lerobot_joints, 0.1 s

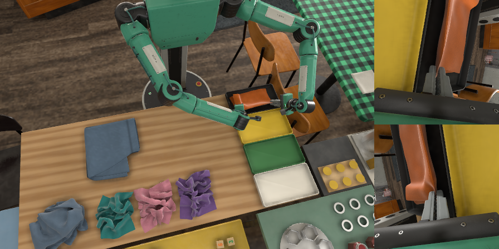R joints 74 -14 -105 50 -49 72 -31, 476 250 29, -60 35 -72, 77 -1 -64, 3. L joints 76 61 -104 75 -61 95 -73, 473 453 31, -60 -34 -72, -77 0 64, 5. Torso joints 654. Base. Camera 1034 -239 1293, -39 13 -91, 25 97 3
{"right_j1.pos": 73.5, "right_j2.pos": -13.6, "right_j3.pos": -104.7, "right_j4.pos": 49.6, "right_j5.pos": -49.5, "right_j6.pos": 72.4, "right_j7.pos": -30.9, "right_grip.pos": 2, "left_j1.pos": 75.7, "left_j2.pos": 60.9, "left_j3.pos": -104.4, "left_j4.pos": 75.4, "left_j5.pos": -60.9, "left_j6.pos": 95.4, "left_j7.pos": -73.4, "left_grip.pos": 5, "t1.pos": 653.9, "forward.pos": 0.0, "left.pos": 0.0, "turn_left.pos": 0.0}

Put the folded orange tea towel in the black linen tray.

{"right_j1.pos": 73.5, "right_j2.pos": -13.5, "right_j3.pos": -104.7, "right_j4.pos": 49.6, "right_j5.pos": -49.5, "right_j6.pos": 72.5, "right_j7.pos": -31.0, "right_grip.pos": 15, "left_j1.pos": 75.7, "left_j2.pos": 60.9, "left_j3.pos": -104.4, "left_j4.pos": 75.4, "left_j5.pos": -60.9, "left_j6.pos": 95.5, "left_j7.pos": -73.5, "left_grip.pos": 18, "t1.pos": 653.9, "forward.pos": -0.1, "left.pos": 0.0, "turn_left.pos": 0.0}
